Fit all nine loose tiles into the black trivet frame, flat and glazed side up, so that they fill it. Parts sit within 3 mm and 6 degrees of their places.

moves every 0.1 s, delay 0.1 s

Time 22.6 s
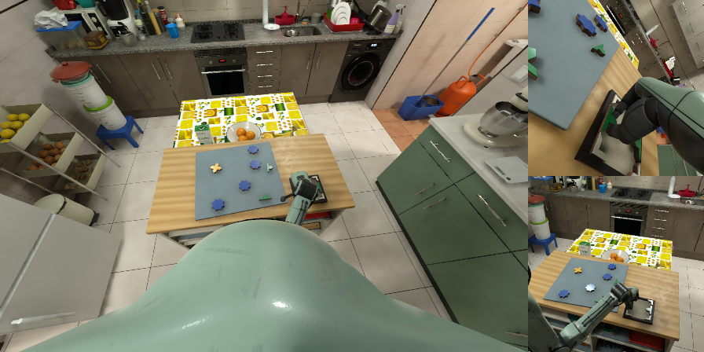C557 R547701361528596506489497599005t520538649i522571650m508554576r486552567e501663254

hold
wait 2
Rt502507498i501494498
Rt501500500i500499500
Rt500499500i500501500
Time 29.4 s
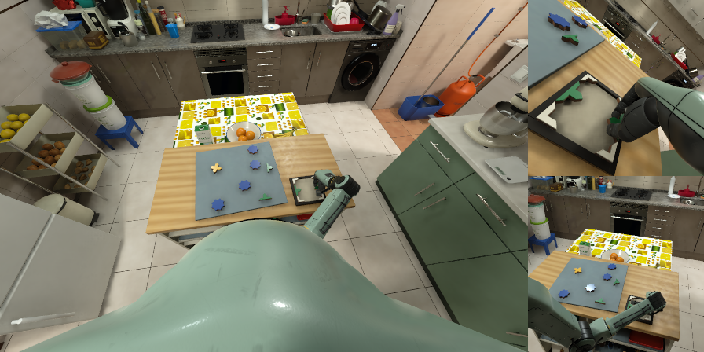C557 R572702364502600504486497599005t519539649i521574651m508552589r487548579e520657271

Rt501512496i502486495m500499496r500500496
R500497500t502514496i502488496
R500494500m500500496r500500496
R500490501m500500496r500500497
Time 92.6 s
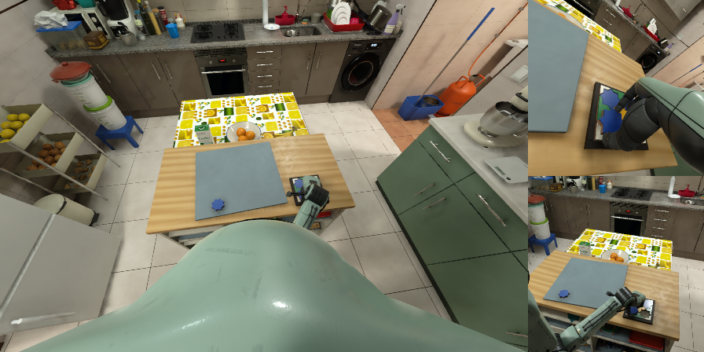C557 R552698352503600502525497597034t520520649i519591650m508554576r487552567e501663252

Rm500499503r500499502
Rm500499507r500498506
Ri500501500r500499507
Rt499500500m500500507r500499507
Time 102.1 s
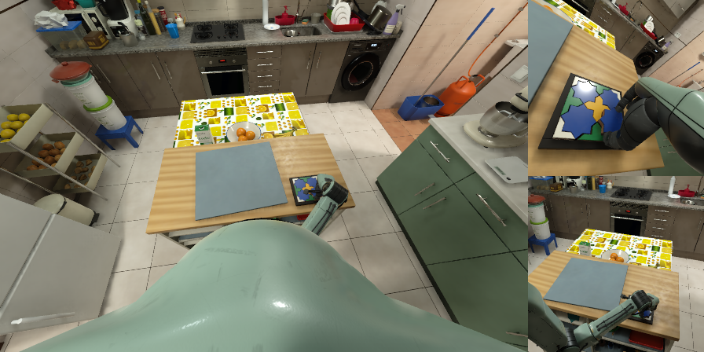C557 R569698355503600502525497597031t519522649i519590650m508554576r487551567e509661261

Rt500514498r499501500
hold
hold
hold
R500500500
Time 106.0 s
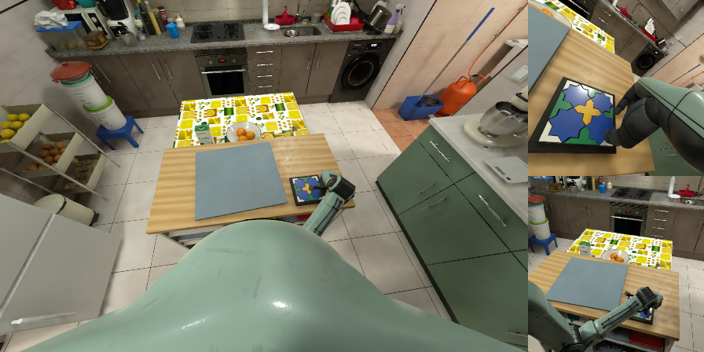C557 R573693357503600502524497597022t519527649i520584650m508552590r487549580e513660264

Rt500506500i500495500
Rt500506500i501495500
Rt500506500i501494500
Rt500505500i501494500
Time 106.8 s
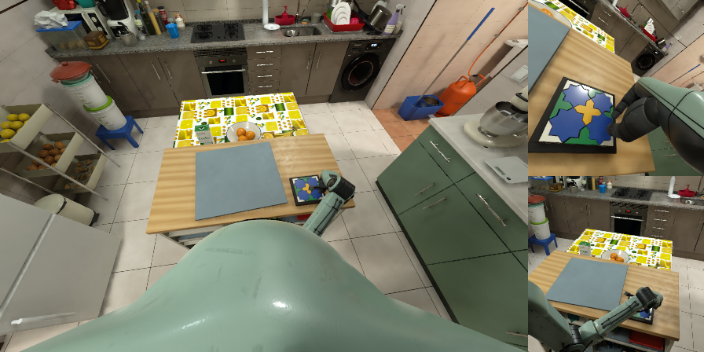C557 R573693357503600502524497597002t520541649i521572650m508552590r487549580e513660264

R500505500t500507498i501493498m500500498r500500498
R500505500t500501500i500498500m500501500r499500500
R500505500t500504499i500497499m500500499r500500499
R500505499t501507498i501495499m500500497r500500497
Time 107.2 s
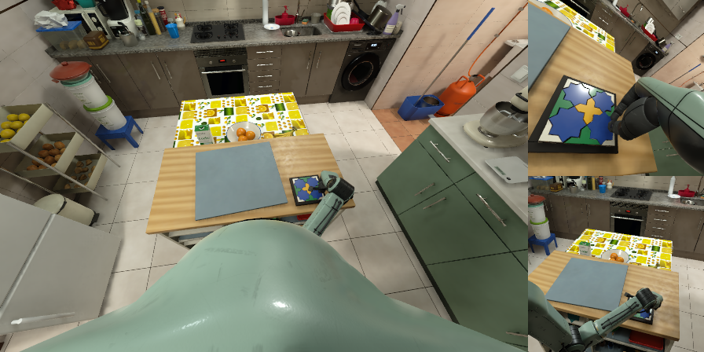C557 R573695357503600503524497597000t520547648i522565649m508552589r487549579e513660264

R500500500t500499500i500503501m500500501r500500501
hold
Ri499503501
hold
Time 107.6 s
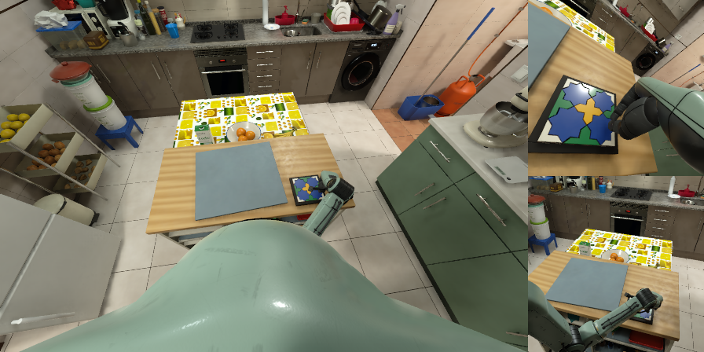C557 R573695357503600503524497597000t520547648i522566650m508553589r486548579e513660264

hold
hold
R500492499
R499483499t500497500i500502500
R498474496t500494500i499505500
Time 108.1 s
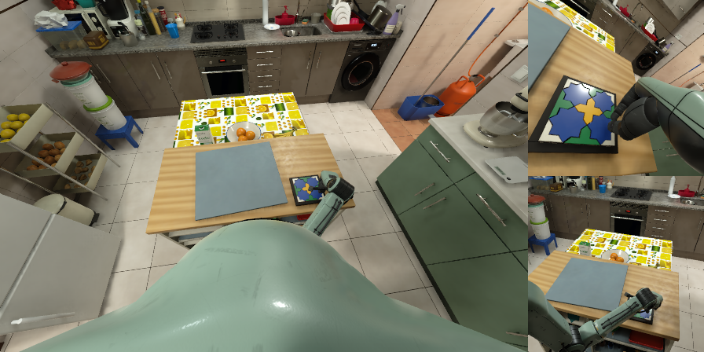C557 R573693356503600502524497597000t520545648i522568650m508553590r486549580e513660264

R496468490t500491500i499508500
R493470477499500500500t500489500i499510500
R490476466t500489501i499511500
R488482463498500501500t500488501i499512500
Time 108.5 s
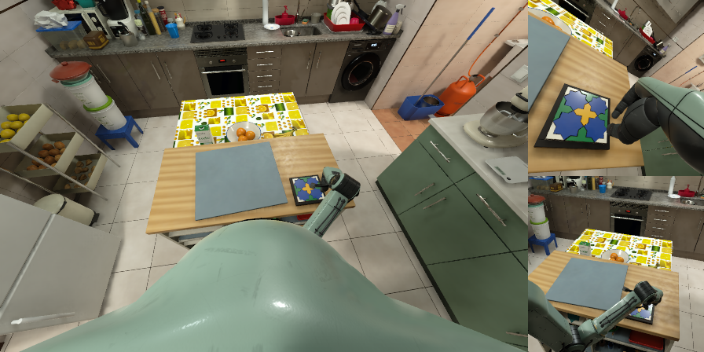C557 R571681351504600502524497597008t519537648i521575650m508553590r486549580e513660263

R488488465t500488500i499512500
R490492471t500488500i499512500
R492495478t500489500i499511500
R494497484t500489500i499511500
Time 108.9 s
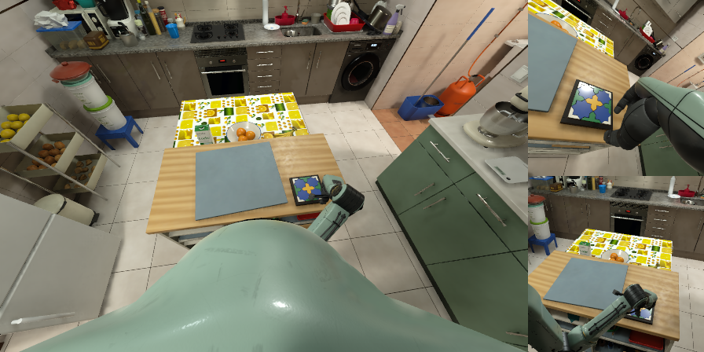C557 R566674337503600502524498597029t519523649i520590650m508553590r486549580e507662256

R495499490i500507500
R498500495
hold
hold
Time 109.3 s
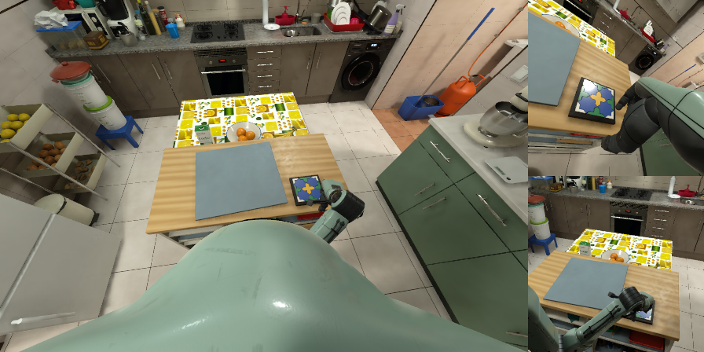C557 R564673331503600501524498597045t519512649i519600650m508553590r486549580e505663253

hold
hold
hold
hold
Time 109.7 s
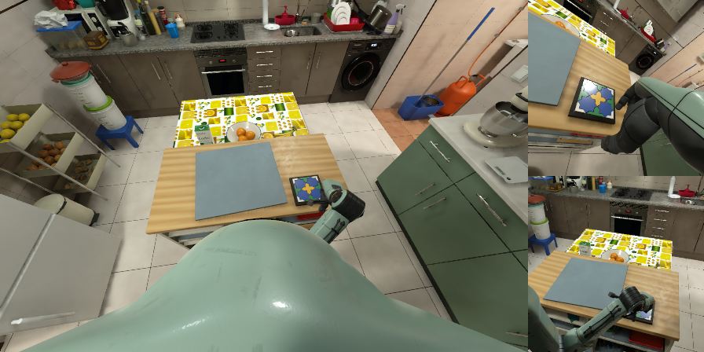C557 R564673331503600501524499597045t519512649i519600650m508553590r486549580e505663253

hold
hold
hold
hold
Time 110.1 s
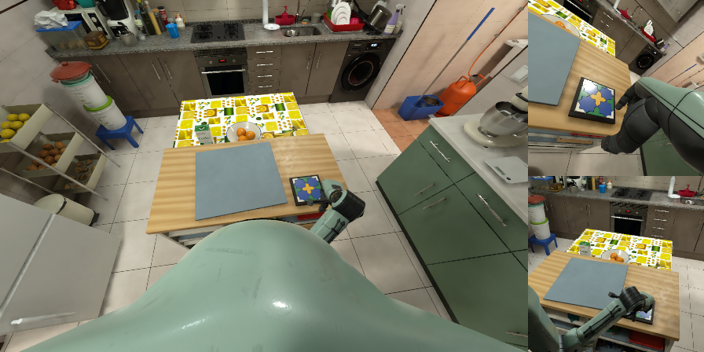C557 R564673331503600501524499597045t519512649i519600650m508553590r486549580e505663253

hold
hold
hold
hold
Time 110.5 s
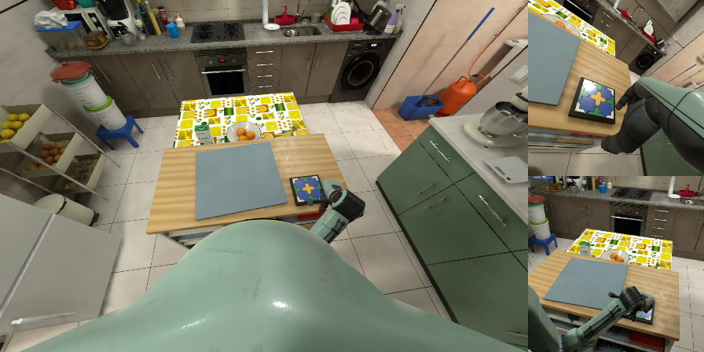C557 R564673331503600501524499597045t519512649i519600650m508553590r486549580e505663253

done
